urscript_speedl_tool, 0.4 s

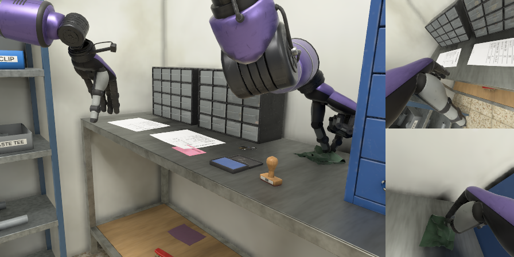R 492 284 1009, 4 100 0, 100 -4 9, 0, tips 26 71 216, 29 95 218, 12 78 110, -18 75 98, -39 73 89. L -347 199 1160, 0 100 0, -11 0 -99, 168, tips 26 19 216, 37 -182 218, 7 -183 219, -22 -184 213, -49 -181 180. Camera 1207, 0 22 98, 100 -1 0

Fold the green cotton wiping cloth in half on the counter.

speedl(in_tool([0.000, -0.005, 0.010, 0.11, 0.01, -0.05]), a=5) # right
rq_move(254) # right
set_thumb([0.000, 0.000, 0.000]) # right
set_index([0.000, 0.000, 0.000]) # right
set_middle([0.000, 0.000, 0.000]) # right
set_ring([0.000, 0.000, 0.000]) # right
set_little([0.000, 0.000, 0.000]) # right
speedl(in_tool([0.000, 0.000, 0.000, 0.00, 0.00, 0.00]), a=5) # left
rq_move(0) # left
set_thumb([0.000, 0.000, 0.000]) # left
set_index([0.000, 0.000, 0.000]) # left
set_middle([0.000, 0.000, 0.000]) # left
set_ring([0.000, 0.000, 0.000]) # left
set_little([0.000, 0.000, 0.000]) # left
